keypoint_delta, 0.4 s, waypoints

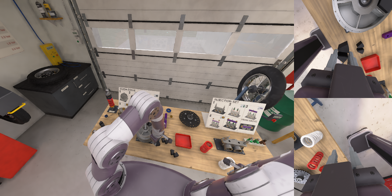R 463 700 79, -1 100 0, -49 0 -87, 40. L 68 729 302, 1 100 0, 73 -1 69, 34. Base. Camera 880, 0 69 72, 100 0 0

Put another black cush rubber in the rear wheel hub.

R500500500 L488445550498500471498499528 B500500500
